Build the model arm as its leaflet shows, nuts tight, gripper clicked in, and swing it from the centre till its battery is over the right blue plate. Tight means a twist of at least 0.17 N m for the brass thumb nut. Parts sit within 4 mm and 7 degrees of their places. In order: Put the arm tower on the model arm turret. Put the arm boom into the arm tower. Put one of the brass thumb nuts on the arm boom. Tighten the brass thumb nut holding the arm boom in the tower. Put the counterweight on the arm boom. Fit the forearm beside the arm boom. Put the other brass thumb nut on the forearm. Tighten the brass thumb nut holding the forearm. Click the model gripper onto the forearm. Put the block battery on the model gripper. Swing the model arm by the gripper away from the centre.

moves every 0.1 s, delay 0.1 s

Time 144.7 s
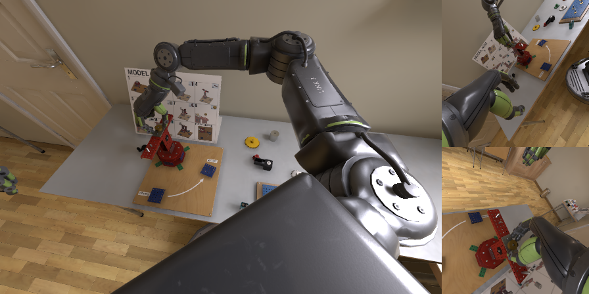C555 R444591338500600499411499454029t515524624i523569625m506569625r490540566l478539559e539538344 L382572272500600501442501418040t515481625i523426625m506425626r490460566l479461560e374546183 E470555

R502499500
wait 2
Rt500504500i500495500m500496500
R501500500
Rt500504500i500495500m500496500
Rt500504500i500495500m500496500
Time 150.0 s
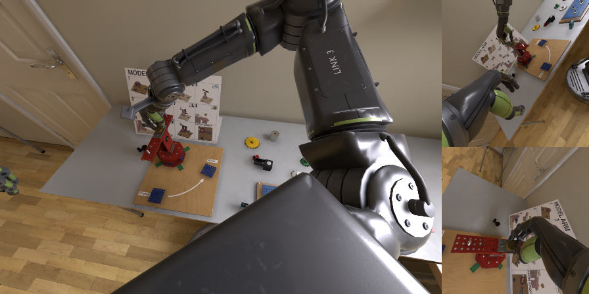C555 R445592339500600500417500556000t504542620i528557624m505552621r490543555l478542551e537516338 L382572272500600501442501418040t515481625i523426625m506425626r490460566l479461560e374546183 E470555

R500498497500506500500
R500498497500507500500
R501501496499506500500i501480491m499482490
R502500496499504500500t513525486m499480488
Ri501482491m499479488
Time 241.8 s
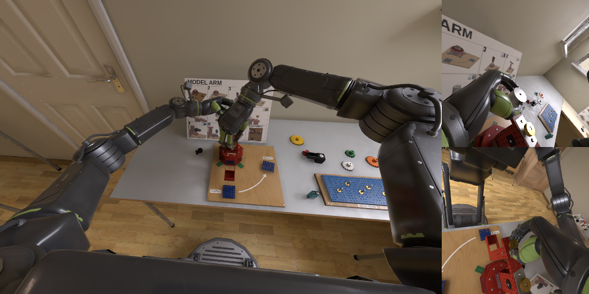C551 R509592334499600497418497443015t511531623i524560625m506563624r490540562l479539556e582540305 L512589374588524460458501409032t515477624i523431625m506430626r490457556l478458551e417578309 E505550

R501499499499546500500t506514497i498493498m500494498r500500497l500500498
R501500499499540500500t505511497i498495498m500495498r500501497l500500498
R501500499499535500500t504508498i498496499m500496499l500500498
R501500500499531500500t503506499i499496499m500497499r500501498l500501498e507473488
R501500500500527500500t503505499i499496499r500501498
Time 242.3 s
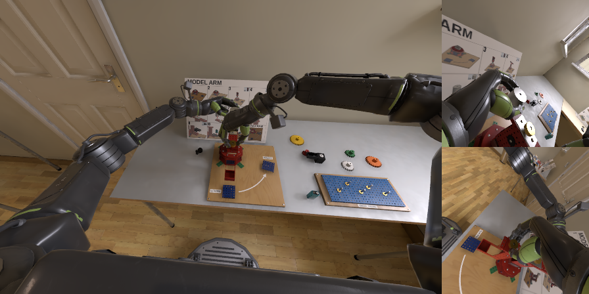C551 R509591334498600496401498516017t512530624i524561625m506563625r490541558l479540553e597531296 L512589374588524460458501409032t515477624i523430625m506430626r490457556l478458551e417578309 E505550

R500500499500525499500t502506499l500501499
R500500499499525499500
R501500499499525499500e484467493
R501501499499525499500e483472495
R501501499499526499500e488486499
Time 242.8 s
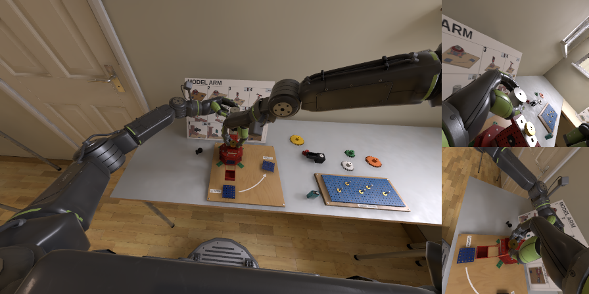C551 R509591334498600497420500560017t513530624i524561626m506563625r490542557l478541551e593513291 L512589374588524460458501409032t515477624i523430625m506430626r490457556l478458551e417578309 E505550

R501501499499530499500e495502505
R501501500500535499500t501506499r499500501l500500501 Lt502480495m500508497
R501500500500541499500
R501500500499547498500i500499500m500497500
R502501501499551498500t503505499
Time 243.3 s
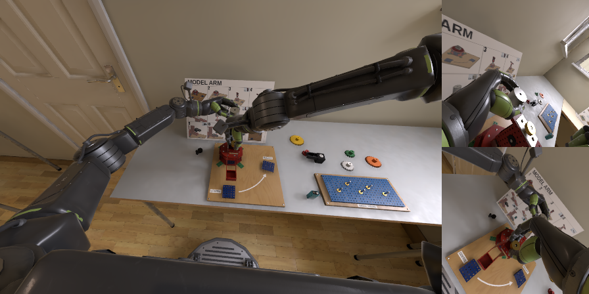C551 R509592334497600497472502596016t511529624i523557624m507564625r490542558l478541552e586509293 L512589375588524460459501409032t515477624i523430625m506430625r490457556l478458551e417578309 E505550

R504501501499554498500t502503499i500501500m499497499r500500501l501500501e457501516
R505500499498555498500t502502499m499497499r500500502l501499502e456507516
R506500497498555498500t501498501i500504501m499498500r501498508l501498507e456508514
R507501496498555498500e457508511
R505501494497554498500r500499505e461511509
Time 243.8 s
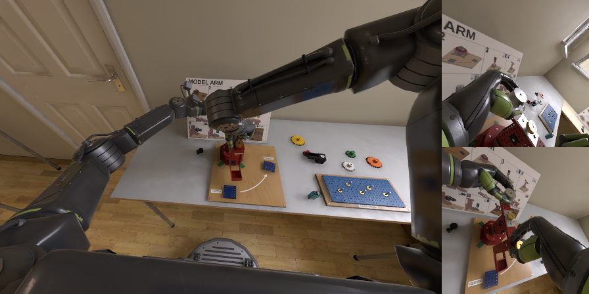C551 R510591335497600499565503576015t515532624i523560625m508565626r490540563l479539557e566509300 L512589374588524460459501409032t516479624i523432625m506432625r490457556l478458551e418578308 E505550

R504502492497537499500i500501500m498495499e474510506 Lt500478495i500506499m500505499
R502502492497515499500m497493498
Ri500502500m498493497
Rm499494498
Rt498499499i500503500m499498498
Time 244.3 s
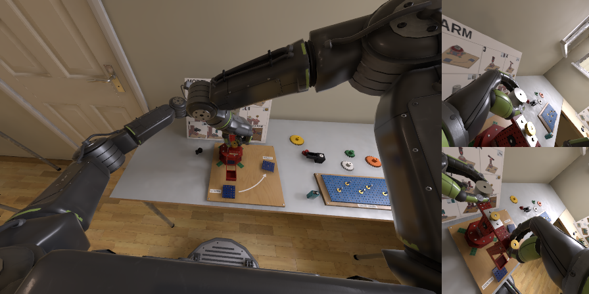C551 R510591334498600498591503542018t517530625i524563625m506564626r490540566l479539559e554511302 L512589374588524460458501409032t515478624i524431625m506431625r490457556l478458551e417578309 E505550

Rt498492499i500510500m499505498
Rt498491499m500507498
Ri500505500m500507499 Li499509498m500508498
Rt500498500m501504501
hold
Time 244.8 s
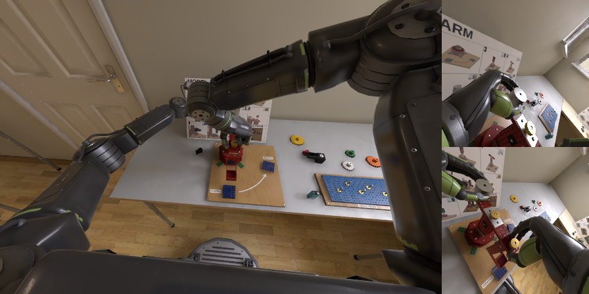C551 R510592334498600497591503542035t514521624i524571625m505571624r490540566l479539559e553512302 L512589374588524460458501409032t516477624i524430625m506430626r490457556l478458551e417578309 E505550

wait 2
R501498500501500501500t501503500i500498500
R501497500501499501500t501512498i499494499m500495499r500500499l500500499
R501497500501497501500t501505500i500497500m500498500r500501500l500499500
R501498499501492500500t501514497i499493498m500493498r500501498l500500498
R501498499501473500500t499495501i501502500m500501501r500500501l500500501
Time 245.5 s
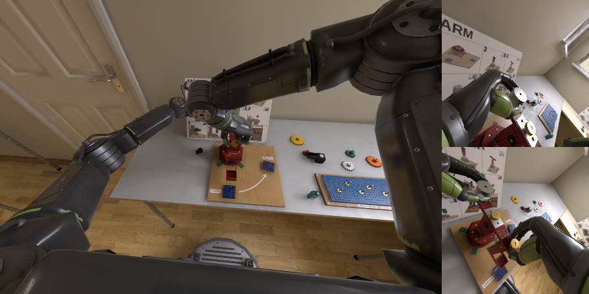C551 R510591334497600498590504544023t516529623i523567625m506568624r490540565l479539559e554511302 L512589374588524460458501409032t516477624i524430625m506430626r490457556l478458551e417578308 E505550

R501498499501453501500
R502497499501445502500t499491501m501503501e544494491
R501498498502443501500t500496501
R500499498502443501500t500499500m501500500e551507489
R500499499501444501500t500501500m500499500
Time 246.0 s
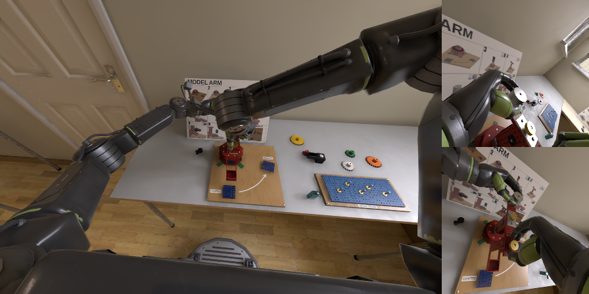C551 R509591334497600498530503595031t515523624i524569625m507570625r490540566l478539560e572509299 L512589374588524460459501409032t515477624i524430625m506430626r490457556l478458551e417578309 E505550

R501499499501450502500e545513487
R501499499502455502500e533507487
R501499499501459502500
R500498499501464501500e516506493
R500498500501468502500
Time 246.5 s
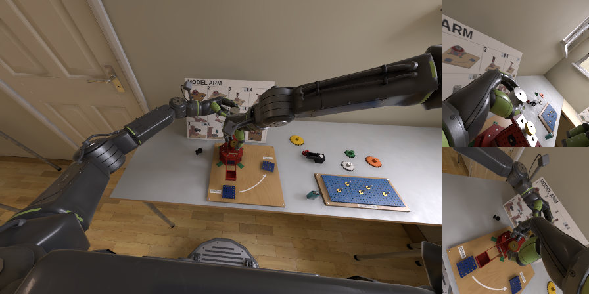C551 R509591334498600497442501582030t515524624i524569625m507569625r490540566l478539560e592514292 L512589374588524460458501409032t515477624i524430625m506430626r490457556l478458551e417578309 E505550

R500498500501469502500e517534504
R501499500501469501500e517546508
R502500499501466501500
R501500499501463501500
R500500499502459501500
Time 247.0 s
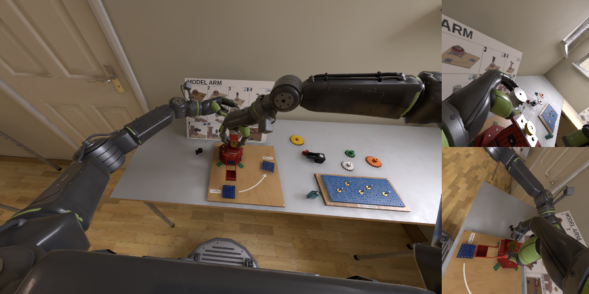C551 R509591334497600497406499534030t515524624i524569625m507569625r490540566l478539560e599530294 L512589374588524460459501409032t515477624i524430625m506430626r490457556l478458551e416578309 E505550

R499500498502453501500e479527518
R500500498502448501500
R500499499502445501500
R500500499502443500500e450507522
R500500498502443500500e446497519
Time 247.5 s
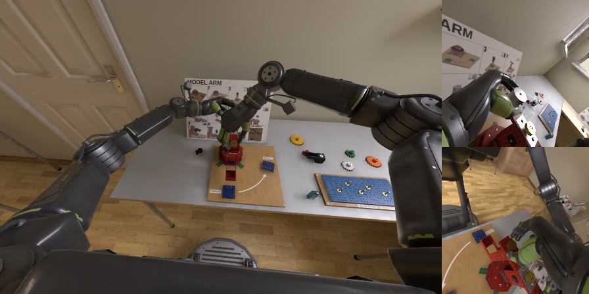C551 R509591334497600497415496447030t515524624i524569625m507569625r490540566l478539560e587544303 L512589374588524460458501409032t515477624i524430625m506430626r490457556l478458551e416578308 E505550

R500499498502443500500
R501501499502443500500e445495511
R501502499502452500500e456490506
R501500499502474499500
hold
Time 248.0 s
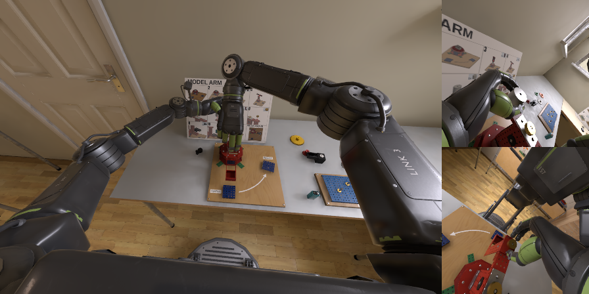C551 R509591333496600497501497400029t515524624i524569625m507569625r490540566l478539560e561541310 L512589374588524460458501409032t515477624i524430625m506430626r490457556l478458551e417578308 E505550

Lt501480495m499509497
hold
Rt500503500i500498500m500497500
Rt500504500i500496500m500495500
Rt500504500m500495500
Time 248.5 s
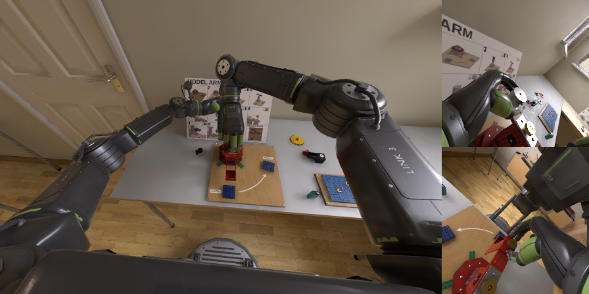C551 R509591333497600497508498400028t515525624i524569625m507568625r490540566l478539560e559540310 L512589374588524460458501409032t515477624i524430625m506430626r490457556l478458551e417578308 E505550

R501499499500502500500t500504500i500496500m500496500
R501499499500504500500t500501500i499500500m500499500
R501500499500510500500t501513496i499495498m499494497r500500498l501500498
R501500498500519500500t503524492i498490497m499490495r500500497l501500497
R502499498499533500500t504528489i498487496m499488495r500500497e525502498
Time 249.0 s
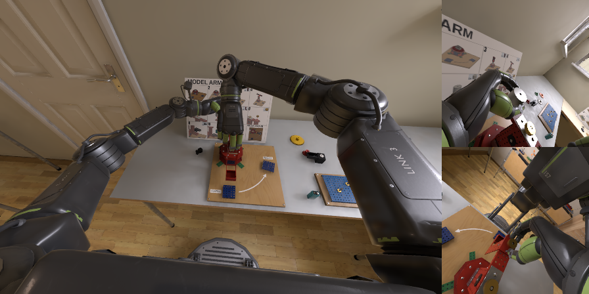C551 R509591334498600498500498400020t514529624i524565625m506562625r490540566l479539560e561541310 L512589374588524460458501409032t515477624i524430625m506430626r490457556l478458551e417578308 E505550

R502499498498545499500t506528489i498486496m500491496r500500497l501500497
R502499498498552499500t508527488i498486495r500500497e547499488
R502499497498554499500t510525490i498485495m500494498r500500497l501500498
R501498497499553499500t511520493i498488496m500496499r500500497l500500498e547493481
R501498497499552499500t513514496i498491498m500498500l500500498
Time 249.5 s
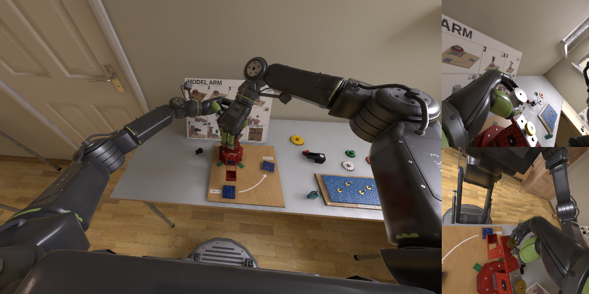C551 R509592334498600497427497432008t507536621i525563625m506555622r490540561l479539555e581541305 L512589374588524460458501409032t515478625i524431625m506431626r490457556l478458551e416578308 E505550

R501498496498547500500t513507499i498495499m500503502r500501497l500500498e534484480
R501498495499542501500t509504500m500502502l500501498e525479482
R501498495499535500500t509503501i499497500m500502502e516477485
R500498495499531500500t509502501r499501499l500501499e508475488
R499499495499528500500t509501501i500498500m500501501r499502500l500501500e502472490
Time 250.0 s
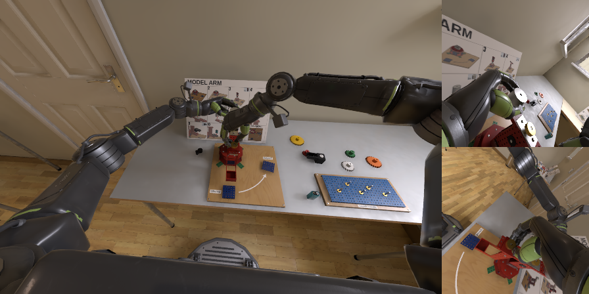C551 R509592335498600497400498509007t506536622i523561625m506555623r490541557l479540552e597531296 L512589374588524460458501409032t516478625i524431625m506431625r490457556l478458551e416578308 E505550

R499499494499526500500m500502501r500501501l500501501
R499499495499524499500t509500501r500500503l500500502
R500500495499524499500i500498499r500499503l501499503
R500500495499525499500i500499500r500499503l501499503e488477496
R499500495499527499500t507501500r500499503e492492500
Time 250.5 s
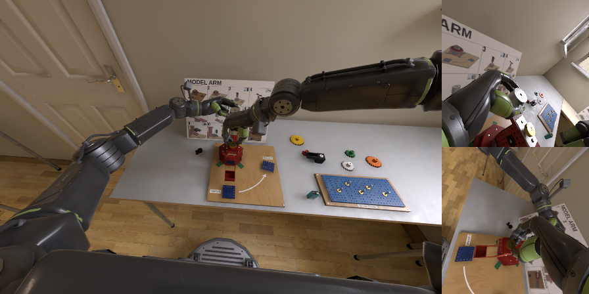C551 R509592335497600497416499555012t508533624i524562626m506560626r490541560l478540554e594514291 L512589374588524460458501409032t515478625i524431625m506431625r490457556l478458551e416578308 E505550

R500501496499531499500t506501500l500500502e494502505
R500501497499535499500m500495498r500500502e490503508
R501501498499540498500l500500502
R501501498498546498500r500500501
R501502498498550498500t507503500i500501500m499495498r500500502l500500502e457489514
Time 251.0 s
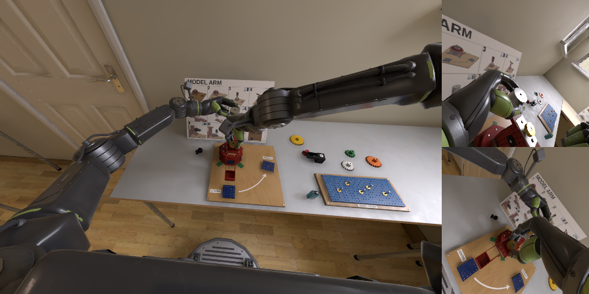C551 R509591334497600497463501593020t509528625i523561626m507567627r490541563l479540557e588512294 L512589374588524460458501409032t515478625i524431625m506431626r490457556l478458551e416578309 E505550

R500502498498553498500t508504500m499493497r500500502
R500500498500538498500t506503499m500499499r500500502
R501500498500516498500t507504499i499499499m500500499l500499501
hold
R503499499500501500500t502505499
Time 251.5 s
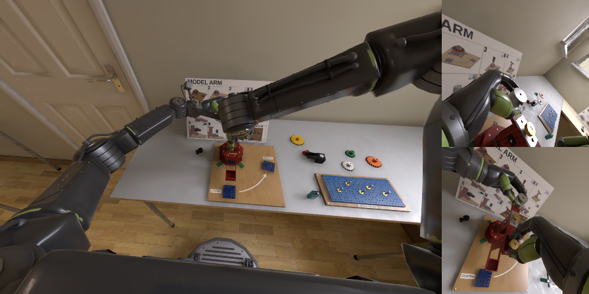C551 R510592334497600498532503595019t516529625i524563626m506563626r490540566l478540559e571509299 L512589374588524460458501409032t515478625i524431625m506431626r490457556l478458551e417578309 E505550

Rl501500500
Rt500505499
Rt499499499i499504500m500504500
R501499500t499496499i499507500m500506500
R501498501t499495499i499508499m500506499
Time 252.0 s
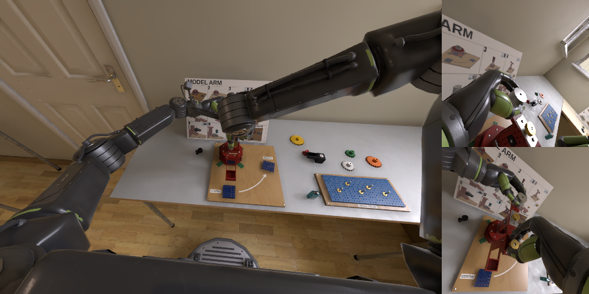C551 R509592334497600497533503594019t518530624i524564625m506564625r490540566l479539560e571509299 L512589374588524460459501409032t515478625i524431625m506431626r490457556l478458551e417578309 E505550

R501497500500498500500t498495500i499507500m500503500
R501497499500493500500i500502500
R501497499501475501500i501499501e523501494
R501498499501455502500m500499500
R501498498502449502500i500498500e546511487
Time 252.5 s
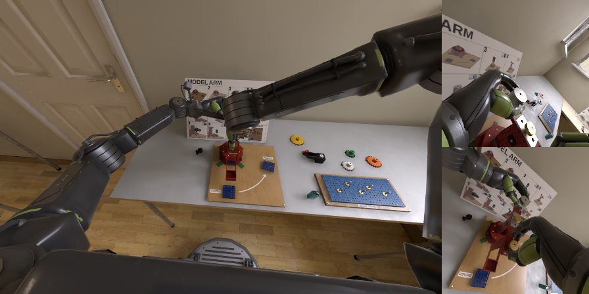C551 R510591334498600497516503599031t516525624i523571625m506570625r490540566l479539560e575509297 L512589374588524460459501409032t515478625i524431625m506431626r490457556l478458551e417578308 E505550

R502499498502452501500i500499500e536509487
R500498498501456501500e525505488
R499498499501462502500
R499498499502467502500
R500498500501469501500e518528503
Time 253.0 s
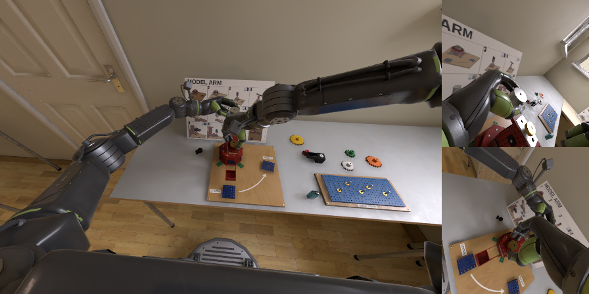C551 R509590334498600497436501577030t515524624i524570625m506569625r490540566l479539560e592513291 L512589374588524460459501409032t515478625i524431625m506431626r490457556l478458551e417578309 E505550

R500498500501469501500e519543507
R501500499501468501500e514549509
R502500499501465501500
R501499498502460501500e494541513
R499499498502453501500
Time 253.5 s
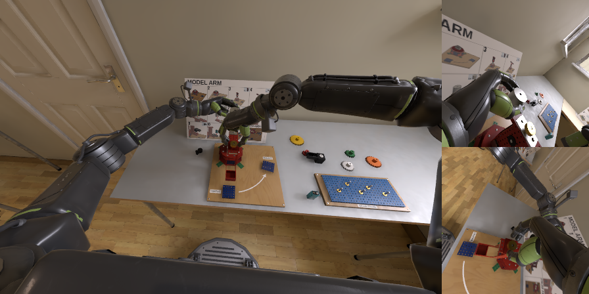C551 R509591334498600497404499527030t515524624i524569625m506569625r490540566l479539560e599533295 L512589374588524460458501409032t515478625i524431625m506431626r490457556l478458551e416578308 E505550

R500500498501447501500
R500500499501444501500
R500500499502443501500
R499500498502442501500e445499520
R500500498502442500500
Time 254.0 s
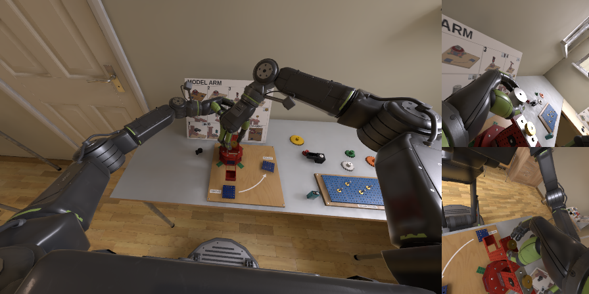C551 R509591334497600497425496434030t515524624i524569625m506569625r490540566l479539560e582547305 L512589374588524460458501409032t515478625i524431625m506431626r490457556l478458551e417578308 E505550

R500500498503442500500e445492512
R500501499503448500500e454482506
R501501499502468499500
hold
R503499500
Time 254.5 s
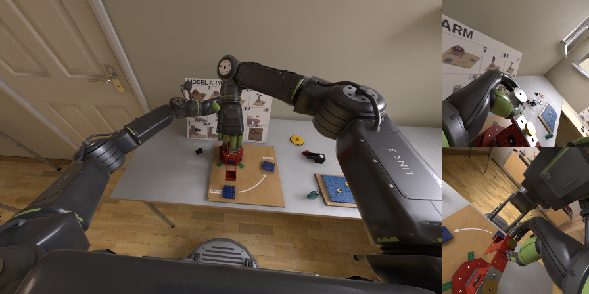C551 R509591333497600497507497400030t515524624i524569625m506569625r490540566l479539560e560542310 L512589374588524460458501409032t515478625i524431625m506431626r490457556l478458551e417578308 E505550

Rt500500501e497496500
R501499499
hold
hold
hold
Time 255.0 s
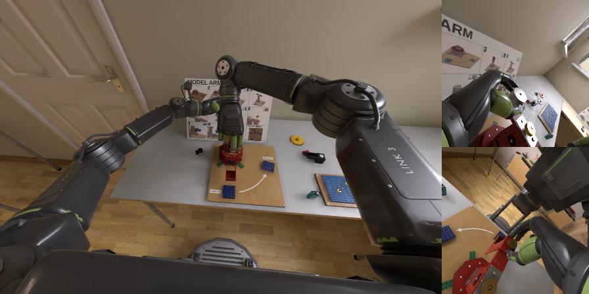C551 R509591334498600497508498400030t515524625i524569625m506569625r490540566l479539560e559541310 L512589374588524460458501409032t515478625i524431625m506431626r490457556l478458551e417578308 E505550

Rt500506500i500495500m500495500
R502500499500501500500
R501500499500502500500t500506500i500494500m500495500
R501499499500505500500t501506498i500497499m500498499 Lt500479494m501507497
R501499499500512500500t502514496i499493498m500495498r500500498l500500498
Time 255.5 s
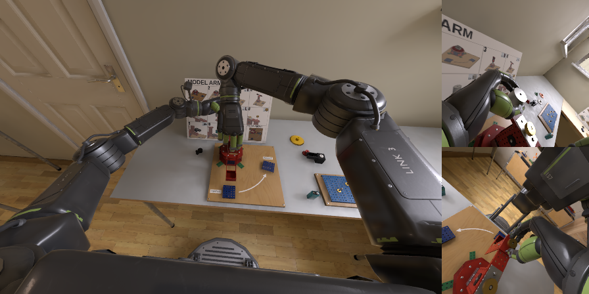C551 R509592334498600498505498400020t514529625i524565626m506564625r490540566l479539560e559541310 L512589374588524460458501409032t515478625i524431625m506431626r490457556l478458551e417578308 E505550

R502500499499521500500i499494498r500500497
R502499498499535499500t503517495i499492498m500495498l501500497e528503496
R501499498499548499500t505519494i498490497m499494498r500500497e541500492
R502499498499553499500t508516495i498491497m499496498r500500497l501500497
R502499498498554500500m500497499r500500497e550496483
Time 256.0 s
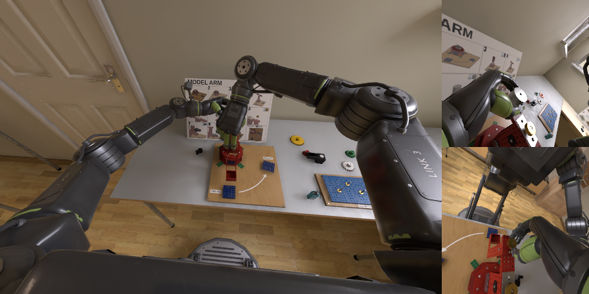C551 R509592334499600498447497415010t507536622i524563625m506558623r490540562l479539556e572541308 L512589374588524460458501409032t516477624i524431625m507430625r490457556l478458551e417578308 E505550

R501498497498553500500t511509498i499493498m500500501r500500497l500500498
R502498497498551500500t508507499i499495499r500500497l500500498e541486479
R502498496499546500500t508504500i499496500m500502502l500500498
R502498495499541500500t508501501i500499500r500501498l500501498
R501498494499534500500t509498502l500501499
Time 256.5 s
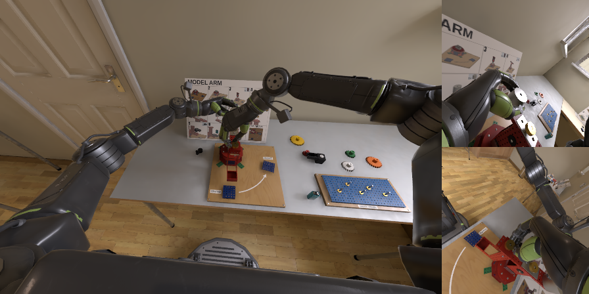C551 R509592335498600498400498492003t506540621i523559625m506558624r490540558l479539553e594536299 L512589374588524460458501409032t516478624i524432625m507431625r490457556l478458551e416578308 E505550

R501499494499530500500r499502500l500501500e506472488
R500499494498527500500t509499501i500499500r499501502l500501502
R500499494498525499500t509499501m500501500r500500503l500500503 Lt500479495m499506499
R499500494499525499500t509498502i500499501m500501501r500499503
R499500494500525499500i500498500r500499503l501499502e484465493
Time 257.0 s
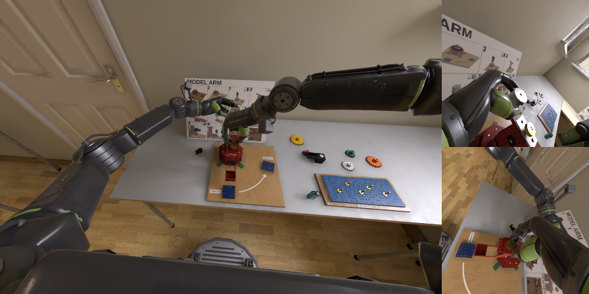C551 R509592335498600497410499544009t506536623i524561625m506559624r490541560l478540554e596521293 L512589374588524460458501409032t515478624i524432625m507431625r490457556l478458551e416578308 E505550

R499500495499525499500l501499502e486477496
R500501496499526499500t507501500i500497499r500500502e491490500
R500501496499530499500i500498499m500498499r500500502l500500502e493501505
R500501497499535499500e489502508
R500501497499541499500
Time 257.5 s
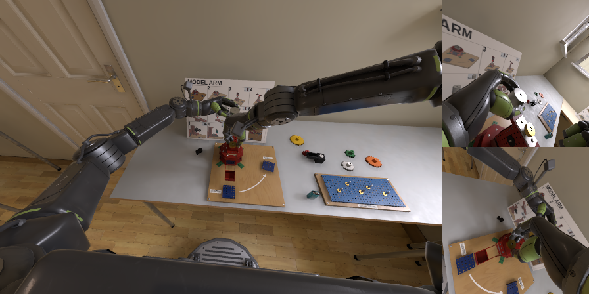C551 R509591334497600497444501583016t508532624i524562626m506565627r490541563l479539557e591511291 L512589374588524460458501409032t515478624i524432625m506431626r490457556l478458551e417578309 E505550

R500501497498547499500r500500501
R499501497498551498500e455489514
R499500498499552498500e454497516
R500499499500536498500e471505513
R502500499500515498500
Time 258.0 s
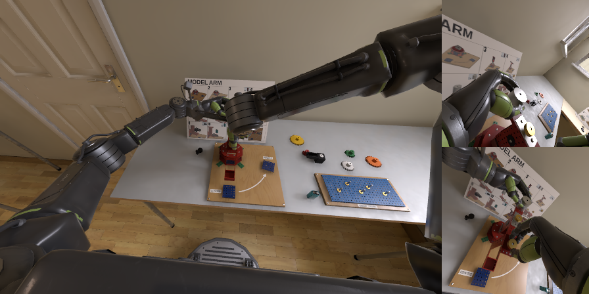C551 R509592334497600497527504596015t508532624i526563626m506561625r490541564l479540558e574509298 L512589374588524460458501409032t515477624i524431625m506430626r490457556l478458551e417578309 E505550

R504500499500504499500
hold
hold
hold
R502500501t503502500i499499500m500499500
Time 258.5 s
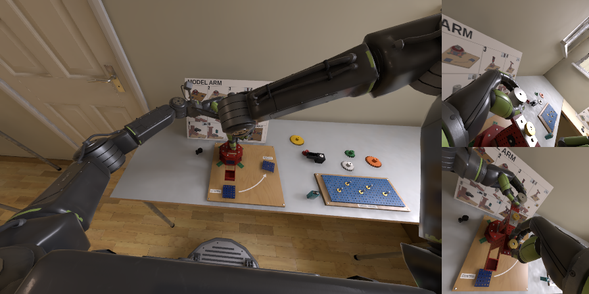C551 R509592334497600497532503595016t508531624i526563626m506561625r490541564l479540558e571510299 L512589374588524460459501409032t515477624i524430625m506430626r490457556l478458551e417578309 E505550

R503500501500500499500t499500500i500501500m500499500
R503499501500498499500t500498500i500503500m500503500
R503498501500493500500t501496500i500506500m500505500
R502497500501473501500t503493500i500509500m500509500
R501497498502454501500t506494500i499508500m500506500r500500501l500500501
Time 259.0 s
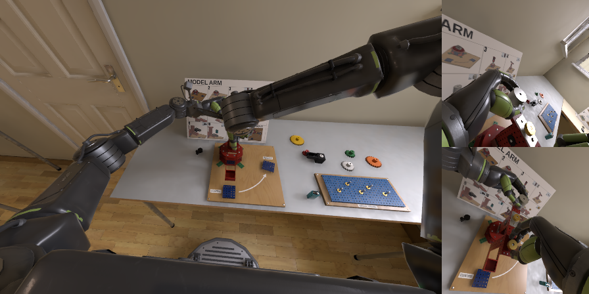C551 R510591335497600497523504597023t508528624i526566626m506565625r490541564l479540558e573510299 L512589374588524460459501409032t515477624i524430625m506430626r490457556l478458551e417578309 E505550

R501497498502449501500t505497500i498503500e544512487
R501498498502452501500t504500500i498499500e534507486
R500499498501457501500m501500500r500500501e524504488
R499498499501462501500t502501500 Lt502480495i498510497m500508497
R499498500501467502500
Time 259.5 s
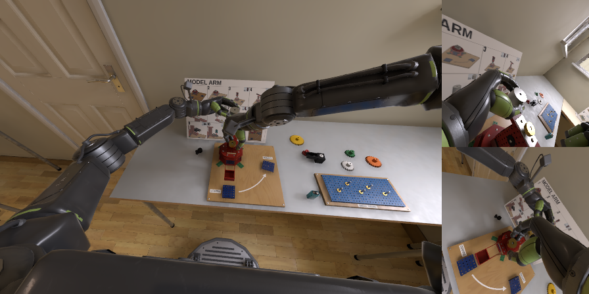C551 R509591334498600497440502580030t514524624i524569625m506570625r490541566l478540559e591514293 L512589374588524460458501409032t515477624i524430625m506430626r490457556l478458551e416578309 E505550

R500498500502469502500
R500498499502469502500e516540506
R500499498501468501500l501499501
R502500499501464501500
R500499499502459501500
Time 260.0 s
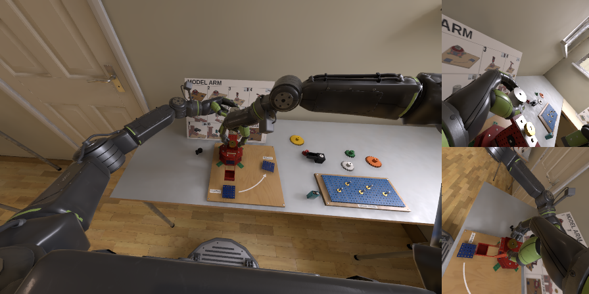C551 R509591334497600497405499532030t515524624i524569625m507570625r490541566l479539560e599529294 L512589374588524460458501409032t515477624i523431625m506430626r490457556l478458551e416578308 E505550

R499499498502453501500e481540519
R499500498501447501500
R500500498501444501500
R500499498502443501500e451507522
R500499498503442500500e446497520
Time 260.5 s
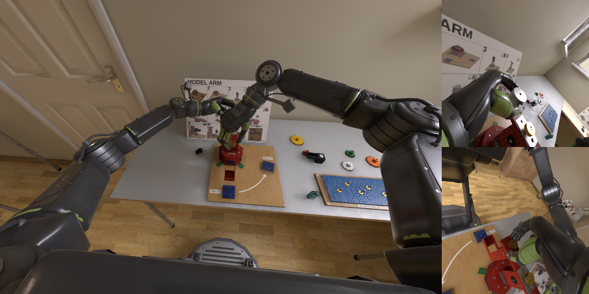C551 R509591333497600497419495442030t515524624i524569625m507570625r490540566l479539560e587546303 L512589374588524460458501409032t515477624i523430625m506430626r490457556l478458551e417578308 E505550

R500500498503442500500e444492516
R500501499502442500500e443489512
R501502499502449499500e452487507
R501500499502471499500
hold
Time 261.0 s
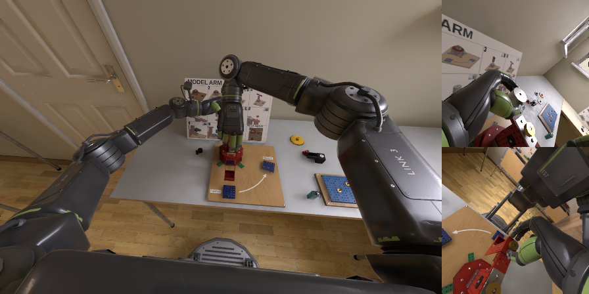C551 R509591333497600497505497400030t516525624i524569625m507570625r490540566l479539560e561542310 L512589374588524460458501409032t515477624i523431625m506430625r490457556l478458551e417578308 E505550

R503500500501498499500
Rt499499500
hold
Rt500503500i500495500m500495500
R502500500500501499500
